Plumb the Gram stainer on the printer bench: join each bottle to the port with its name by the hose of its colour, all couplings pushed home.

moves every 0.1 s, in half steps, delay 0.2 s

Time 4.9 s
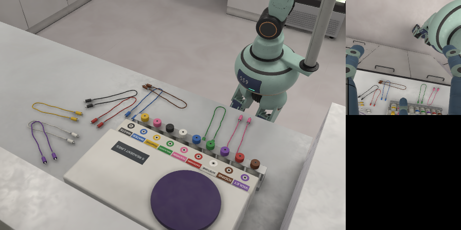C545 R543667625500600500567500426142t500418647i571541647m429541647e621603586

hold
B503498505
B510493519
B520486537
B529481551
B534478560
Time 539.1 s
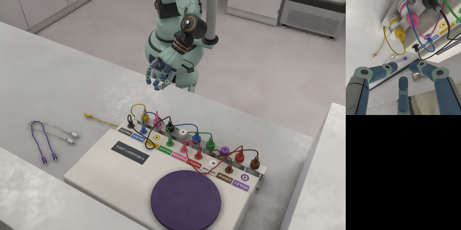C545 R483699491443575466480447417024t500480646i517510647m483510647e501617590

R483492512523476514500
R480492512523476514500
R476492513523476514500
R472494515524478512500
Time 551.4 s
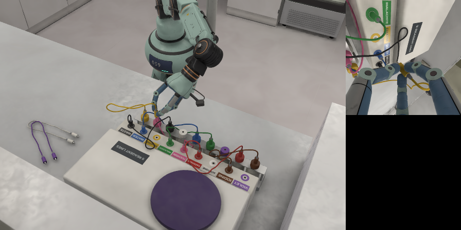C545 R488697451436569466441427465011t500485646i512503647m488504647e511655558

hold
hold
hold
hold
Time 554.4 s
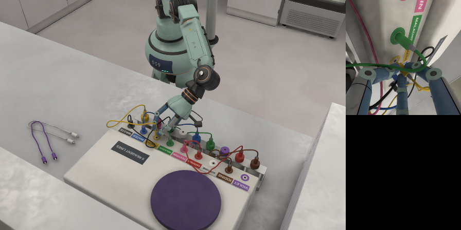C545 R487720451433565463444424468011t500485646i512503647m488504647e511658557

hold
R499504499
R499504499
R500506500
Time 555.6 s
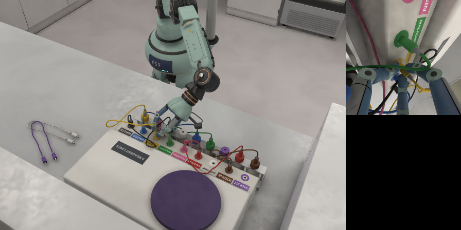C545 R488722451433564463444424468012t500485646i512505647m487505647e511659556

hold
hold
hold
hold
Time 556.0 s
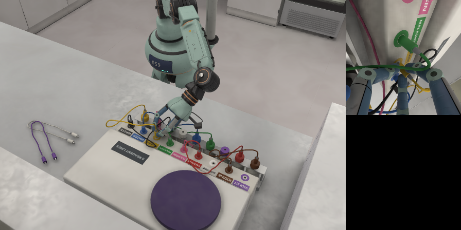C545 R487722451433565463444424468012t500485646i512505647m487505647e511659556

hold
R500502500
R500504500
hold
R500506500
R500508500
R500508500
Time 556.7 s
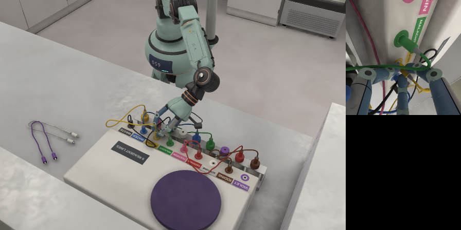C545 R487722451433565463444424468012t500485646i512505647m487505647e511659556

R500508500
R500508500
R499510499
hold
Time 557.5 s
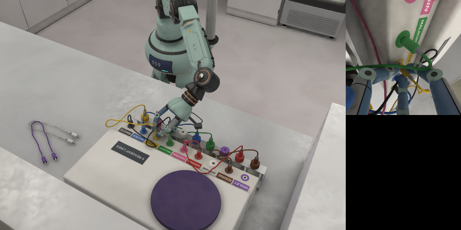C545 R488723451433564463444423468012t500485646i512506647m487506647e511659556

hold
hold
R499502499501500499500i493498496m507499497
Ri506503499m494503500
Rm494503499
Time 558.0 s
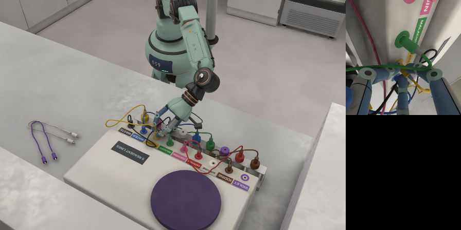C545 R488722451433564463444423468012t500485646i512506647m487506647e511659556

Ri505504499m495504499
Ri505503501m497503500
Ri502501501m500501501
Ri500500501m501500501
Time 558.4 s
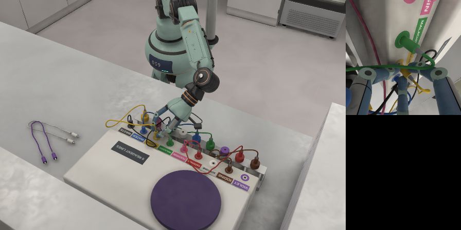C545 R487723451434565463443424468019t500485646i516509646m483508646e511659556

hold
R500502500
hold
hold
hold
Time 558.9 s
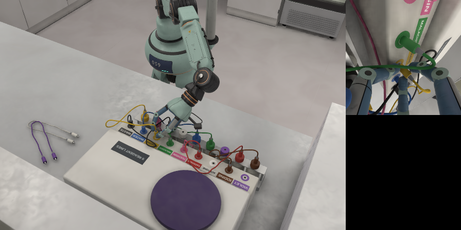C545 R487723451434565463443424468020t500485646i517510647m483509647e511659556

R499494499504500493500t500495500
R496486499510500484500i501500499
R494482500512500481500t500496500
R496484499511500480500i501500500m500501500
R497490497507500487500
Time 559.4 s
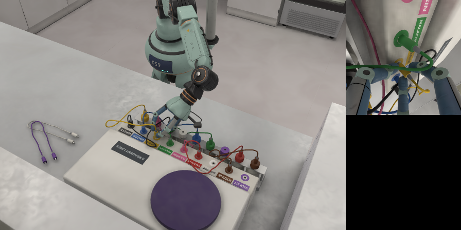C545 R487722451437570465439428466022t500481646i517510647m483509647e510659556

hold
hold
hold
Ri490495497m510494496
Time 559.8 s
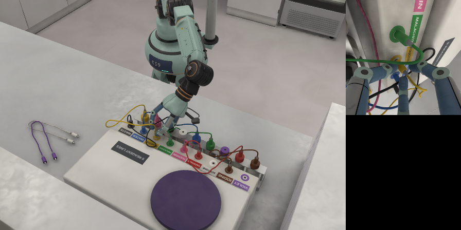C545 R487719451444577469433436462024t500480646i518510647m483510647e508660555

hold
Ri490495497m510494496
Ri491495496m509495496
Ri490495495m509495496
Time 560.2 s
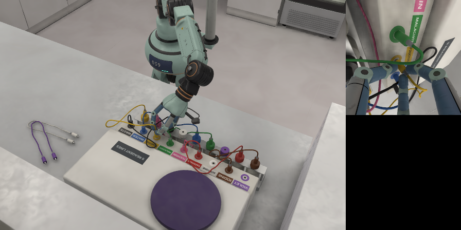C545 R487719451444577469433436462013t500480646i511506645m490506644e508660555

hold
Ri491497496m508498497
hold
hold
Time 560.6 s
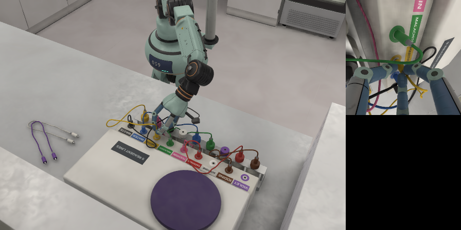C545 R487719451444577469433436462010t500480646i510504644m491503644e508660555

hold
hold
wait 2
R499504499
R497506500
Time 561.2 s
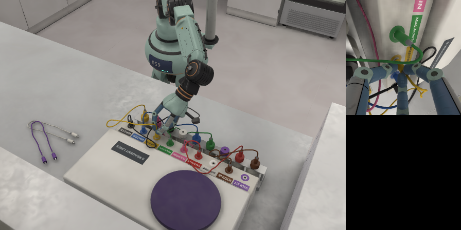C545 R487719451444577469433436462010t500480646i510504645m491503644e508660555

R497508500
R499508499
R499510499
R500514500
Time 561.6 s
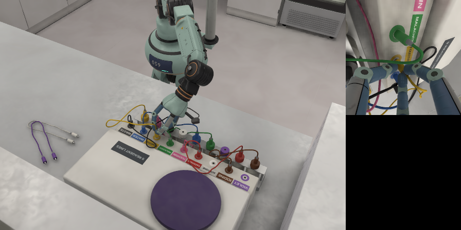C545 R486719451444577469433436462010t500480646i509504645m491503644e508660555

R500514500501500499500
R500516497
R499518499
R499518499
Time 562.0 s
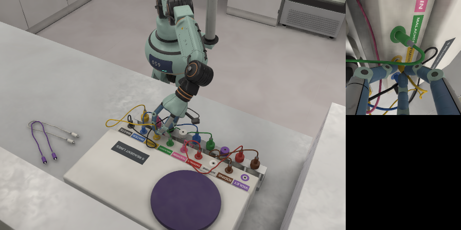C545 R487720451444577469433436462011t500480646i509505645m491504645e508660555

R499514499m508496496
R500514500
R500516500
hold
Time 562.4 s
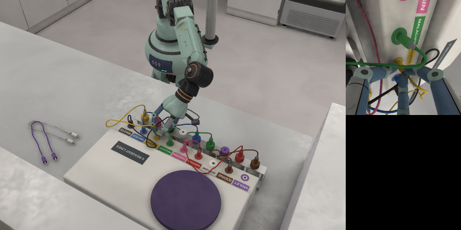C545 R487721451444577469433436462011t500480646i509506645m491505645e508660555

hold
hold
R497508500
R497502500
R497498500
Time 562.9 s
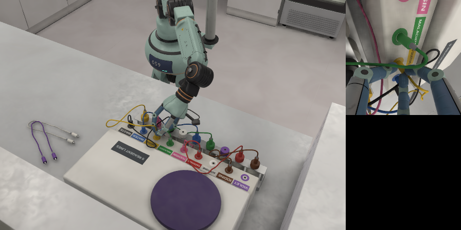C545 R487721451444577469433436462011t500480646i509506645m491505645e508660555

R500494500
R500492500
R500490500i491498496
Rm508500497
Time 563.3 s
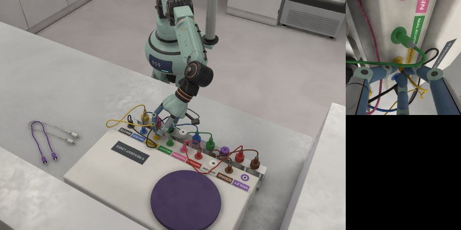C545 R487720451444577469433436462010t500480646i510504645m492503644e508660555

Ri492500496
hold
hold
R509486506t500499500i511510502m488511502
R517474511i512512502m487513502
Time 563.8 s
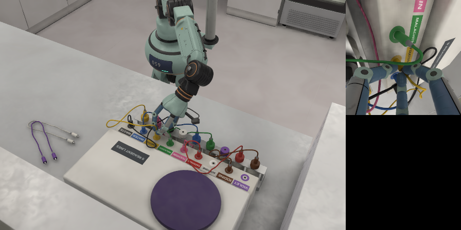C545 R487719451444577469433437462009t500480646i509502645m491501645e508660555

R526460517i513511503m485513502
R531448519i505503501m495503501
R534436519i500499500m500499500
R534432519i498497500m503497500
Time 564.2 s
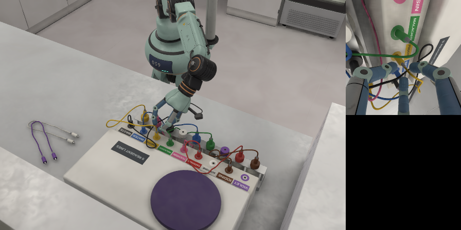C545 R490714453444577469433436462028t500479646i519512646m481512646e509656557

R521452512498502493500i498498500
R509478506498504484500
R499486504500508477500
R499482507497510472500
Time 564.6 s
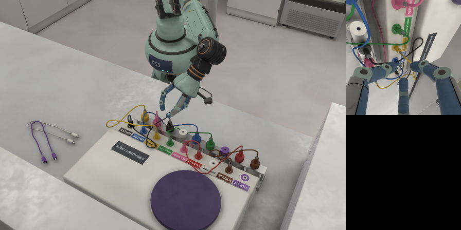C545 R497701457446578469432437462027t500479646i519511647m481511646e511650561

R496480510497510469500
R492478511498510467500
R486480512498512467500
R480478514498512467500
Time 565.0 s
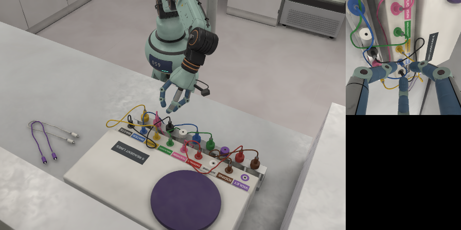C545 R497697458460587470418452469026t500479646i518511647m482511646e507646562

R476480519500512466500
R473478522501512467500
R469478523501514470500
R465480525501516470500
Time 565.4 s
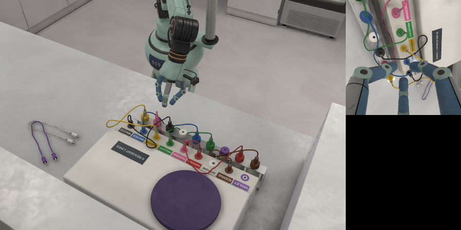C545 R494693461480594472406473477026t500479646i518511647m482511646e499641565

R458482529500518469500
R451482530500518472500
R447484532500518472500
R444490532501520473500
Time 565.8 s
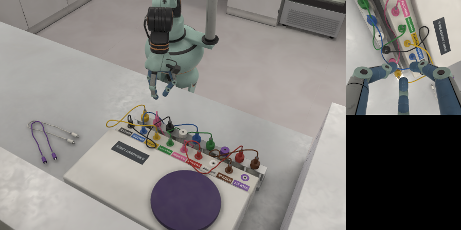C545 R486689467499596473401496489026t500479646i518511647m482511646e491634571

R438494529501522473500
R434498528500522475500
R428504528500522475500
R427506527501522476500
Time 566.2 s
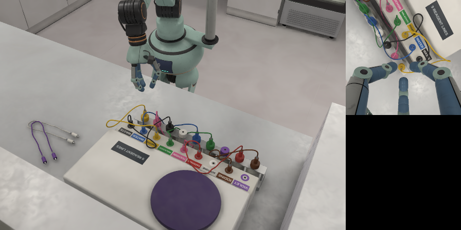C545 R474686474514595472401516504026t500479646i518511647m482511646e482629577

R423512525500524477500
R418518524500526477500
R414520522498526479500
R411524523498526479500
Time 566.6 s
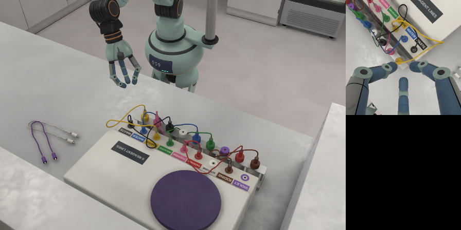C545 R458687479526591468408534521026t500479646i518511647m482511646e473628581

R410528521500524480500
R410536518498524482500
R414540514495524482500
R415546513495524482500
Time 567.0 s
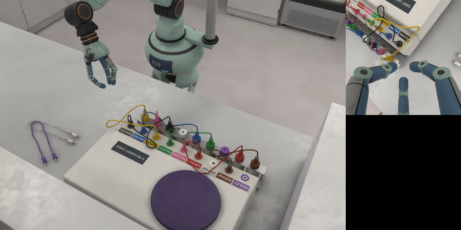C545 R439692484534586461421548538026t500479646i518511647m482511646e462631583

R418554507495524482500
R422562500495522482500
R432568490494518483500
R442576485494516483500
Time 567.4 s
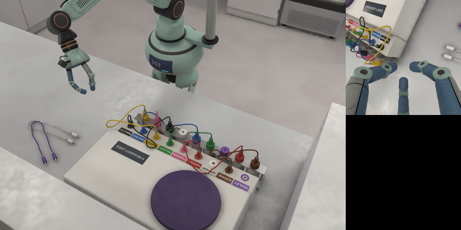C545 R420702486538579452437560549026t500479646i518511647m482511646e451639583

R452582481494514486500
R460584478493510487500
R469588478494508489500
R474590481496508490500
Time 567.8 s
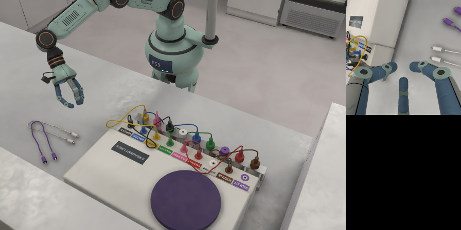C545 R407719483541572444451569554026t500479646i518511647m482511646e440654579

R480588483497506494500
R487582487499504496500
R493562493
R496540496
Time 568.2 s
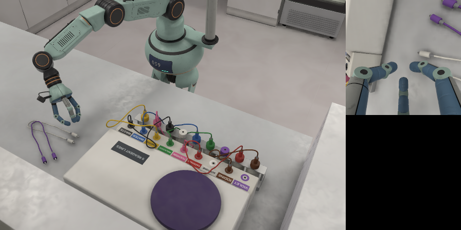C545 R401738479544567440459574554026t500479646i518511647m482511646e433674576

R499520499
R500508500
hold
hold
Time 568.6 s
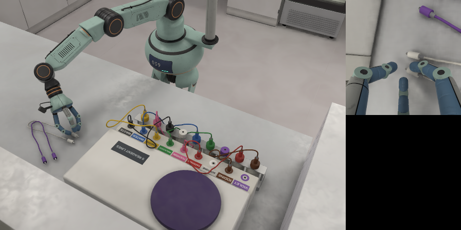C545 R400748478544567440461575554026t500479646i518511647m482511646e432683575

hold
R497502500
R496506501
R496508501
R497508500
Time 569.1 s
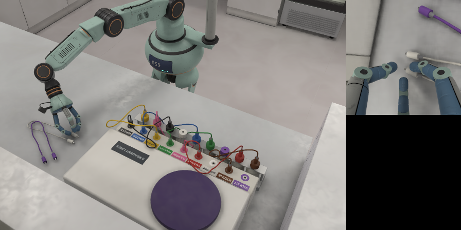C545 R400748478544567440461574554026t500479646i518511647m482511646e432683575

R499510501
R500512500
R500512500
R500512500
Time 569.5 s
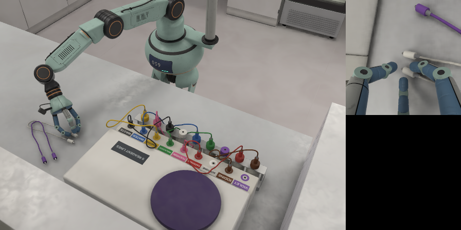C545 R399750478544567440461574554026t500479646i518511647m482511646e431685575

R497510500
R497508500
R499506499
R500506500
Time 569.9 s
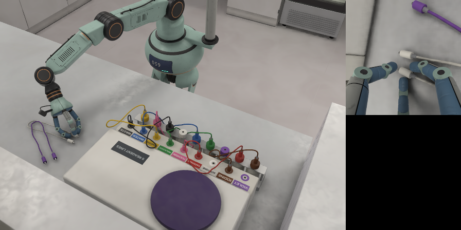C545 R399752478544567440461575554026t500479646i518510646m481510646e431687575

R500506500
hold
R500500500i501502501
Ri501503501m501503501
hold
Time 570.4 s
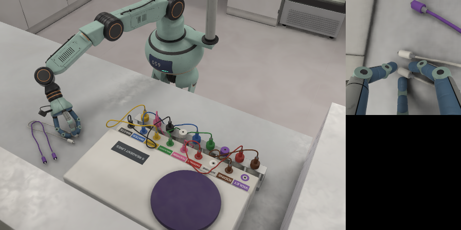C545 R399753478544567440461575554025t500479646i518509646m481509646e431688575

Rm500503501
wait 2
R503504500
R506504500i501503500
R508504500i500503501m499504501
hold
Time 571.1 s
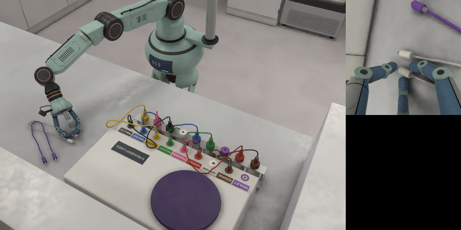C545 R399753478544567440461575554025t500479646i518510647m482510647e431687575

R506502500
Ri500503501
R503504500m496503501
hold
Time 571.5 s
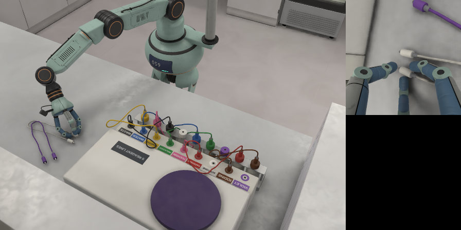C545 R400752478544567440460575554025t500479646i519510647m484510646e431685575

Ri494497500m505496500
Ri494497501m505495501
Ri495498501
Ri499501501m502499500
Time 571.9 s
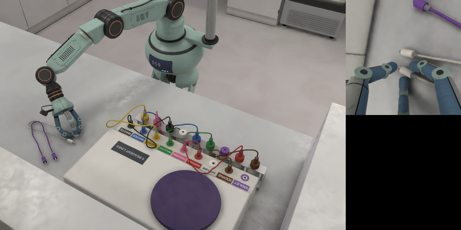C545 R400753478544567440460574554023t500479646i517509647m485509646e431685575

Ri500503501m502500500
Ri501503501m502500500
Ri501503502m502499501
Ri502503502m503498501
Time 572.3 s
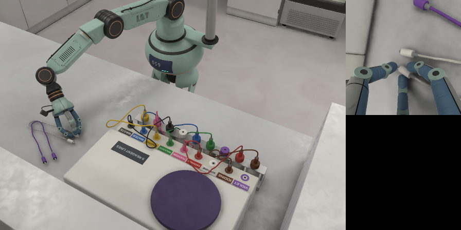C545 R400753478544567440461575554019t500479646i515507648m486507648e432685575

Ri503503502
hold
Ri504504502m502499500
Ri505504502
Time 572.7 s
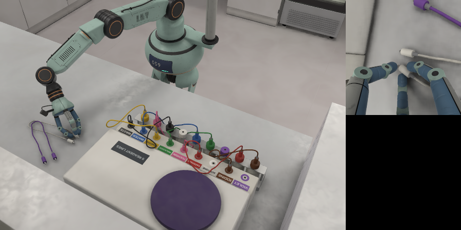C545 R400753479544567440461575554019t500479646i515507649m487505649e432685575

Rm502500500
Ri506504502m502500501
Rm501500501
Rt500502500i489497497m510496494
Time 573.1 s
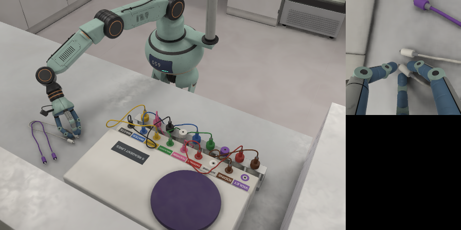C545 R400753479544567440461575554019t500479646i517507649m488505650e432685575

Ri485496493m511496494
Ri486496494
Ri488498495m508501498
Ri490498496m509503498
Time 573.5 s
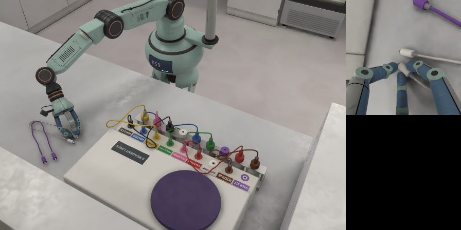C545 R400753478544567440461575554014t500481646i515505648m490501648e431685575

hold
Ri491497496
Rm510501496
hold
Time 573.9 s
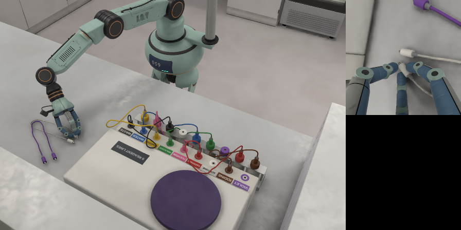C545 R400753478544567440461575554014t500481646i514506648m489503649e432685575

hold
Rt500505500
hold
hold
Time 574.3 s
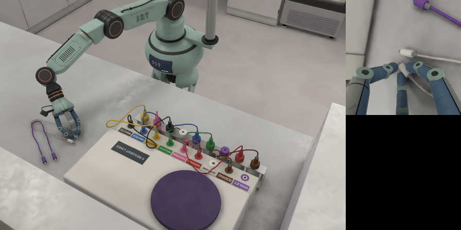C545 R400753478544567440461575554014t500481646i514506648m489503649e432685575

hold
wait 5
R500496500
R501490501
R504480504
